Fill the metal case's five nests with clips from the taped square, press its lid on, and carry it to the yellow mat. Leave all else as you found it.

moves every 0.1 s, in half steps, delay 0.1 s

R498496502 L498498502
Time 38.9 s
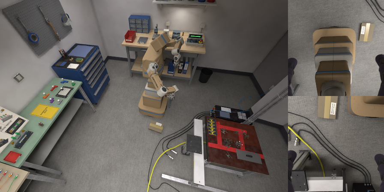C552 R579867501500600500530500595126t500426646i500574647e540773475 L595799581500600500470500405126t500575646i500426647e607718632

B501500501
B505500503
B510499505
B514499508
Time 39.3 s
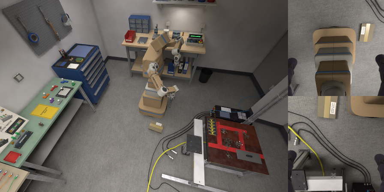C552 R582867501500600500529500596126t500426646i500574647e544773474 L597799581500600500470500404126t500575646i500426647e609718632

B518499511
B523498513
B527498515
B531498517
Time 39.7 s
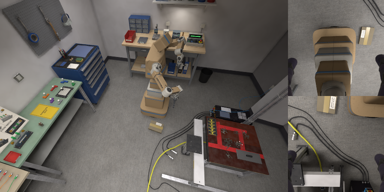C552 R593867500500600500526500597126t500426646i500574647e554773472 L606799580500600500474500404126t500575646i500426647e614718632

B535498520
B538498522
B540498523
B544497524
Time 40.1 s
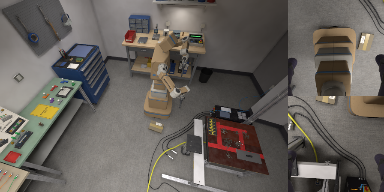C552 R614867499500600500520500598126t500426646i500574647e575773468 L622799579500600500480500402126t500575646i500426647e626718632

B545497525
B546497526
B548497527
B549498528
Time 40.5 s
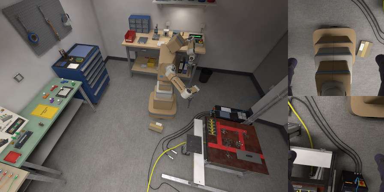C552 R641867498500600500513500599126t500426646i500574647e604773465 L642799579500600500487500401126t500575646i500426647e643718632

B549498528
B547497527
B546497526
B546497526
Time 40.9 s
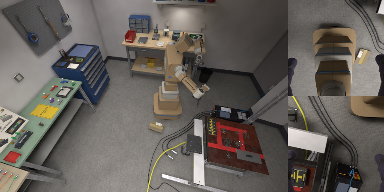C552 R670867501500600500504500600126t500426646i500574647e636773465 L665799582500600500496500400126t500575646i500426647e660718634

B544498525
B541498523
B539498522
B536498520
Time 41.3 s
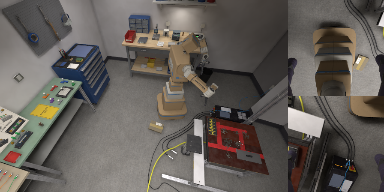C552 R695867505500600500497500600126t500426646i500574647e664773467 L684799586500600500503500400126t500575646i500426647e676718638

B531498518
B528498516
B524498513
B520499511
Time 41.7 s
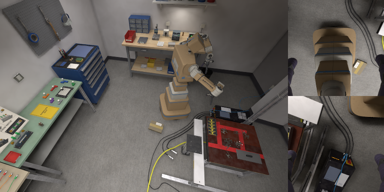C552 R714867510500600500491500600126t500426646i500574647e689773470 L699799589500600500509500400126t500575646i500426647e690718641

B515499509
B511499506
B506499503
B501497504
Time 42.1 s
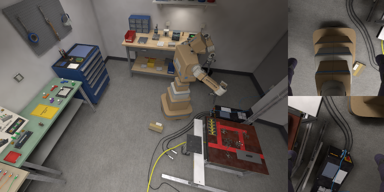C552 R721867512500600500489500599126t500426646i500574647e697773471 L704799591500600500511500401126t500575646i500426647e694718643

B498489514
B496476529
B495464544
L499498496 B495456554
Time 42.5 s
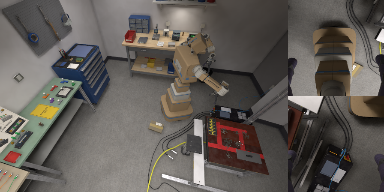C552 R725867510500600500483500599126t500426646i500574647e701773469 L703799588500600500517500401126t500575646i500426647e691718640

B494450560
B494450560
B494454557
B495462546
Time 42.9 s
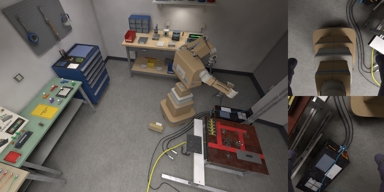C552 R740867506500600500464500593126t500426646i500574647e727773461 L703799578500600500536500407126t500575646i500426647e680718626

B496473532
B498486517
hold
R497496503 B500499501
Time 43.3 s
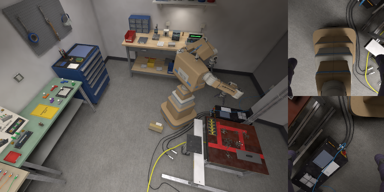C552 R745867506500600500458500591126t500426646i500574647e735773461 L704799576500600500542500409126t500575646i500426647e677718622

B500498502
B500497503
B499497504
B499496505
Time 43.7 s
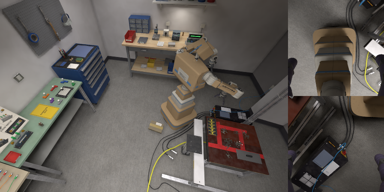C552 R746867505500600500457500590126t500426646i500574647e736773460 L704799575500600500543500409126t500575646i500426647e677718621

B499495506
B499494508
B499493509
B499492509
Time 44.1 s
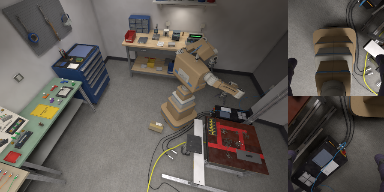C552 R747867506500600500455500590126t500426646i500574647e738773460 L704799574500600500544500410126t500575646i500426647e677718620

B499492510
B499491511
B498491511
B498490512
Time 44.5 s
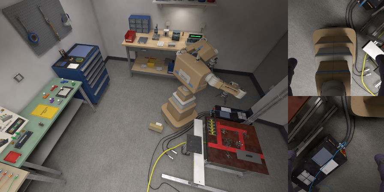C552 R750867506500600500452500588126t500426646i500574647e743773459 L704799572500600500547500412126t500575646i500426647e675718617

B499490512
B499490512
B498490513
B498489514
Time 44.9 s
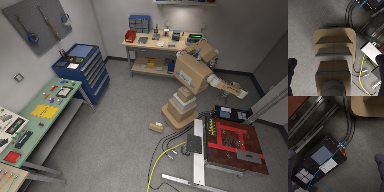C552 R753867506500600500449500586126t500426646i500574647e746773459 L705799571500600500550500414126t500575646i500426647e674718614

B498489513
B498490512
B499490513
B499490512
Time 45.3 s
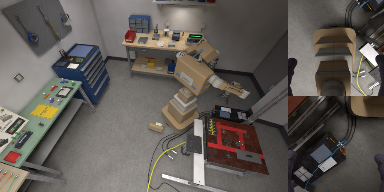C552 R756867506500600500446500584126t500426646i500574647e752773459 L705799569500600500554500416126t500575646i500426647e673718611

B498490512
B498490512
B499491511
B499491510
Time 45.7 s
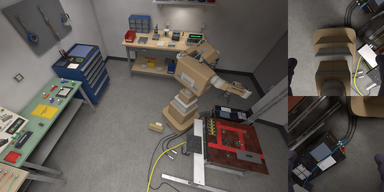C552 R758867506500600500443500582126t500426646i500574647e756773459 L705799567500600500557500418126t500575646i500426647e672718608

B499492509
B499493509
B499494508
B499494507
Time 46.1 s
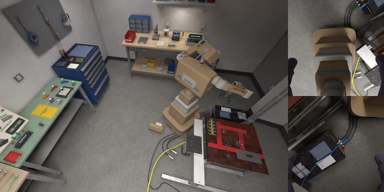C552 R761867506500600500441500580126t500426646i500574647e760773459 L706799566500600500559500419126t500575646i500426647e671718606

B499495506
B499496505
B499497504
B500498503
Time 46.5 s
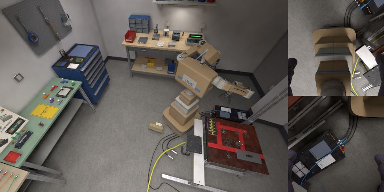C552 R762867506500600500439500580126t500426646i500574647e762773459 L706799565500600500560500420126t500575646i500426647e671718605

B500498502
hold
hold
hold
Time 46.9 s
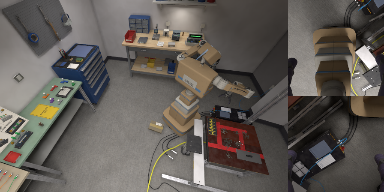C552 R762867506500600500439500579126t500426646i500574647e763773459 L707799565500600500561500421126t500575646i500426647e671718604

hold
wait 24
R498496502
R498496511503496497500
R501494522507492494500
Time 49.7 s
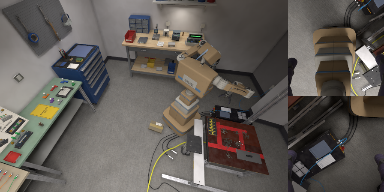C552 R762867507500600500439500579126t500426646i500574647e763773459 L706799565500600500561500421126t500575646i500426647e671718604

R504492536512488491500e496514501
R507488554516482486500e492524502
R510484565521480481500e490526502
R514476575524478477500e490528500
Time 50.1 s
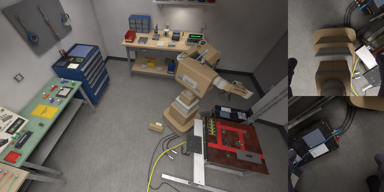C552 R764865517507599510430498572126t500426646i500574647e762776460 L706799565500600500561500421126t500575646i500426647e671718604

R519466582525476472500e489532496
R526456582526478468500e485536497
R533446579527484464500e480540494
R534440575527492462500e472550496
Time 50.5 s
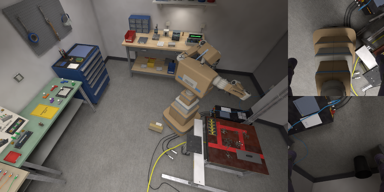C552 R770858535524592531419502559126t500426646i500574647e759782460 L706799565500600500561500421126t500575646i500426647e671718604

R523448571526504470500e462564504
R504470569530522486500e448584513
R484500559532542506500e427600522
R476528532529558522500e405604522
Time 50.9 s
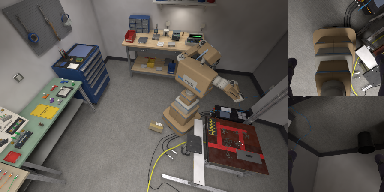C552 R774850551542579545428498570126t500426646i500574647e747801463 L706799565500600500561500421126t500575646i500426647e671718604

R482548500523572532500e386600520
R499546465520582535500e379584517
R530518438518584527500e395558514
R557488412514580517500e417536512
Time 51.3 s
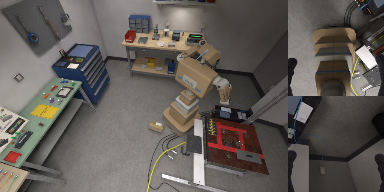C552 R774859547544583535473476593126t500426646i500574647e728817467 L706799565500600500561500421126t500575646i500426647e671718604

R565478382511576514500e431524511
R548488359506572517500e444516504
R517506341503572522500
R485520333501570526500
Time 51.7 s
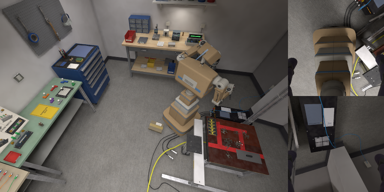C552 R785858520545588515530470591126t500426646i500574647e709824472 L706799565500600500561500421126t500575646i500426647e671718604

R458530331500566531500e448506495
R435534346500558531500e449504492
R417534358503554532500e449502492
R409530378502548530500
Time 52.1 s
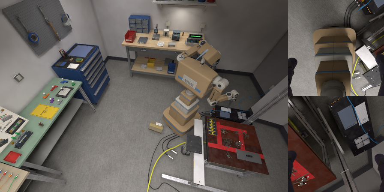C552 R774866484526597500573481566126t500426646i500574647e695826474 L706799565500600500561500421126t500575646i500426647e671718604

R409522401501542526500
R411516419503538522500
R421512437502530518500e467496491
R437508454501522514500e476496485
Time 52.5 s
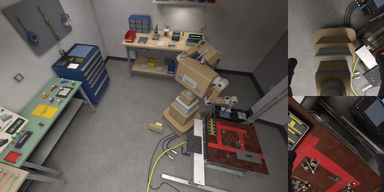C552 R752871462506600500592495539126t500426646i500574647e683825475 L706799565500600500561500421126t500575646i500426647e671718604

R452504467501518512500
R472500481501510506500
R488498492500504502500
hold
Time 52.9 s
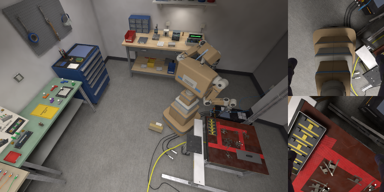C552 R745872457501600501595499531126t500426646i500574647e680825474 L706799565500600500561500421126t500575646i500426647e671718604

R498496500
hold
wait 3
R498494500
hold
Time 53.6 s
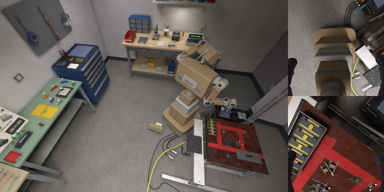C552 R745872457500600500595500531126t500426646i500574647e680825474 L706799565500600500561500421126t500575646i500426647e671718604

hold
hold
R506498491500504500500t500509500i500491500
R520496477500508502500t500512500i500488500
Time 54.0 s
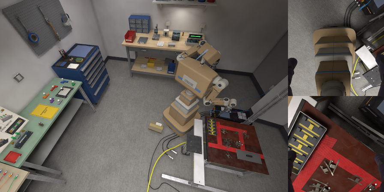C552 R746872456500600500596500530126t500428646i500572647e681825474 L706799565500600500561500421126t500575646i500426647e671718604

R538496459498514502500t500511500i500489500
R552496444498518500500t500508499i500490499
R563496429500522498500t500506500i500489500
R573494421500524498500t500505500i500489500
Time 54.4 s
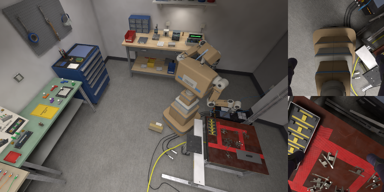C552 R757872445499600500599501517098t500441646i500556647e695826469 L706799565500600500561500421126t500575646i500426647e671718604

R577492418498526498500t500506500i500488500
R577492418498526498500t500507500i500489497
R575494419498526498500t500508500i500489492
R573494419498526498500t500508500i500487485
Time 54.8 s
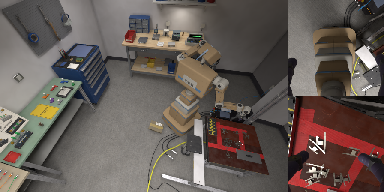C552 R774871427499600500600501497075t500449646i500541644e716821460 L706799565500600500561500421126t500575646i500426647e671718604

R566492427498522498500t500508498i500488487
R558492437498520498500t500508494i500489492
R543494452498516498500t500508491i500490497
R524494470498510498500t500510488i500494499
